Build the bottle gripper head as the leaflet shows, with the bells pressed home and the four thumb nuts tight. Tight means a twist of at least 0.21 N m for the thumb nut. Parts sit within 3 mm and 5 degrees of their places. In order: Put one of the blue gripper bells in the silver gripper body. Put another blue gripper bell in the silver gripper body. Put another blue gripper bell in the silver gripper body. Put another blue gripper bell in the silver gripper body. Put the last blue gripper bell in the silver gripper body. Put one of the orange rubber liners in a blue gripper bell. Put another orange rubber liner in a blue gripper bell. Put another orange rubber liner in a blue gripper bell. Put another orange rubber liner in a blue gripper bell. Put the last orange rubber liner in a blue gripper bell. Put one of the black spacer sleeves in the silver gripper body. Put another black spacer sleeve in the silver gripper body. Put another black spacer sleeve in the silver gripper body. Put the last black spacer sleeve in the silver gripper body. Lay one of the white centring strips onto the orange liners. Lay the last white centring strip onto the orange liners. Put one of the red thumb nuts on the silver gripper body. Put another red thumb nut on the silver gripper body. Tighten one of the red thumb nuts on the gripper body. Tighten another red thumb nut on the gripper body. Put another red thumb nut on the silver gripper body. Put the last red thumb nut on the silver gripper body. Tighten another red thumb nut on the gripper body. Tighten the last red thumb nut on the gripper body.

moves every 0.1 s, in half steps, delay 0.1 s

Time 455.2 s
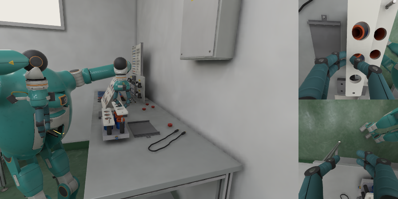C513 R407560379498600502452498588040t500471646i512528647m488528647e350509333 L463560468503600501405503469004t500510645i512490646m488490647e453510541

L500502500500500502500
L500512502501500508500
L500524504501502514500
L500528504501502510500
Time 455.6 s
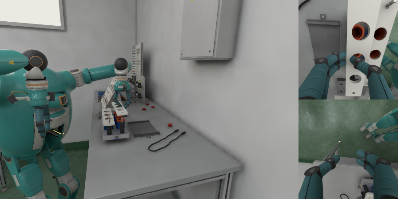C513 R407560379498600502452498588040t500471646i512528647m488528647e350509333 L463562468499600501405499469004t500510645i512490646m488490647e454511541

L500522500
L500512500
hold
hold
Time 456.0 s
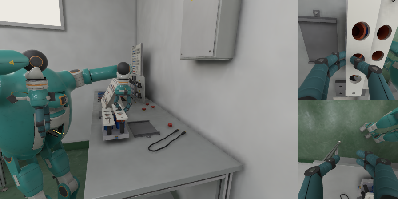C513 R407560379498600502452498588040t500471646i512528647m488528647e350509333 L463566468496600502405496470004t500510645i512490646m488490647e454513541

L500506500
L500514500
L500516500
L500516500
